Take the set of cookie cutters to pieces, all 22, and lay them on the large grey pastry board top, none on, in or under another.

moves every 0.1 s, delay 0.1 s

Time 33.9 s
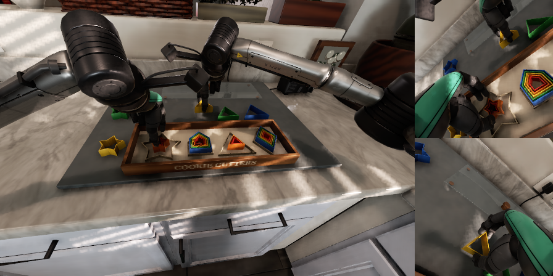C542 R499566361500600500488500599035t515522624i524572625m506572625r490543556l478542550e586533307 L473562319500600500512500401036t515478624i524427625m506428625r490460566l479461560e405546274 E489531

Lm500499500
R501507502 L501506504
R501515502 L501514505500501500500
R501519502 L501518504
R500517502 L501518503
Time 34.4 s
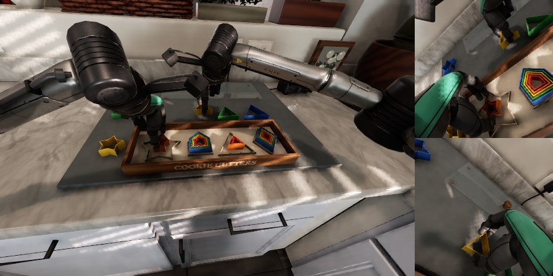C542 R500570361500600500488500599035t515522624i524572625m506572625r490543556l478542550e586535307 L473566320500600500511500401038t515480624i524427625m506427625r490460566l479461560e405548273 E489531

R500512501 L501513503t500495500i500505500m500505500
R500508501 L501508503t500489500i500511500m500511500
R501505502t501507499i499496499m500496499 Lt500489500i500512500m500511500
R501503502t500501500i500500501m500500501 Lt500499500i500499500m500499500
Rt500499500i500501500m500501500 L501501503t501495498i499499499m500499499r500499498l500500498
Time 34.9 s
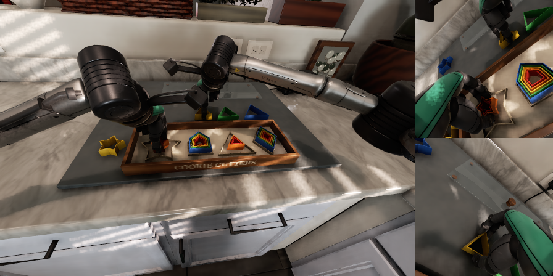C542 R500573361500600500488500599036t515521625i525572625m506572625r490543556l478542550e586536307 L473569320500600500511500401026t515475625i524435626m506434626r490460566l479461560e404549272 E489531

Rt500498500i500502500m500502500 L501499503t501490497i499502498m500501498r500500497
R501502502t500498500i500502500m500502500 L502494503t501489497i499505498m500504498l501500497
R501500502t500497500i500503500m500503500 L502489503t500488497i499508498m500506498r500500497
R500494502t500495500i499506500m500506500r500500503l500498503 L501485503r500500497l501500497
R500486502r500499504l500499503 L501484503t501488497r500500497
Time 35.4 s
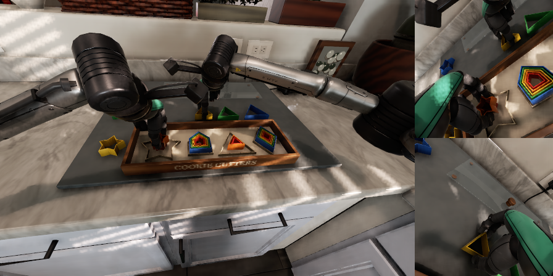C542 R500571361500600500488500599044t515517625i525577626m506576625r490542556l478542551e586536306 L473565320500600500511500401025t515473624i524433625m506433624r490460562l479461556e405547273 E489531

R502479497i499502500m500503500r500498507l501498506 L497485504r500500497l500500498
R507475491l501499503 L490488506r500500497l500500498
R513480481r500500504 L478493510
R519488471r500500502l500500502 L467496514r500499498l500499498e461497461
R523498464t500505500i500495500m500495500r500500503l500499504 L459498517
